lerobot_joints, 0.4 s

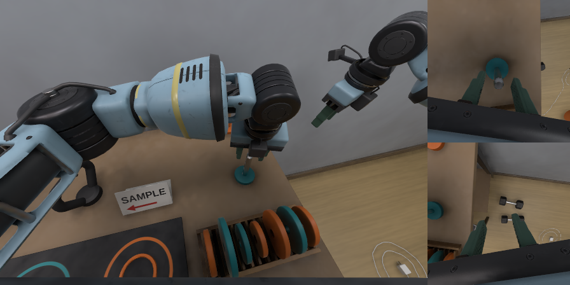R joints 117 54 -76 98 88 -92 9, 559 -301 939, 14 9 -99, 56 -83 0, 46. L joints 117 -1 -84 89 76 -95 82, 470 -95 892, 17 -2 -99, -12 -99 0, 46. Torso joints 356. Base. Head 0 50. Camera 209 0 1252, 64 0 -77, 0 -100 0
{"right_j1.pos": 117.5, "right_j2.pos": 54.2, "right_j3.pos": -75.8, "right_j4.pos": 98.0, "right_j5.pos": 87.9, "right_j6.pos": -92.3, "right_j7.pos": 9.2, "right_grip.pos": 41, "left_j1.pos": 116.9, "left_j2.pos": -1.1, "left_j3.pos": -84.2, "left_j4.pos": 89.4, "left_j5.pos": 76.4, "left_j6.pos": -94.5, "left_j7.pos": 82.5, "left_grip.pos": 42, "t1.pos": 355.6, "forward.pos": 0.0, "left.pos": 0.0, "turn_left.pos": 0.0, "pan.pos": 0.0, "tilt.pos": 49.9}

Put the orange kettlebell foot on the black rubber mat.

{"right_j1.pos": 117.5, "right_j2.pos": 54.2, "right_j3.pos": -75.8, "right_j4.pos": 98.0, "right_j5.pos": 87.9, "right_j6.pos": -92.3, "right_j7.pos": 9.2, "right_grip.pos": 41, "left_j1.pos": 115.7, "left_j2.pos": -1.0, "left_j3.pos": -85.1, "left_j4.pos": 89.4, "left_j5.pos": 75.1, "left_j6.pos": -93.6, "left_j7.pos": 82.6, "left_grip.pos": 42, "t1.pos": 355.7, "forward.pos": 0.0, "left.pos": 0.0, "turn_left.pos": 0.0, "pan.pos": 0.0, "tilt.pos": 49.9}
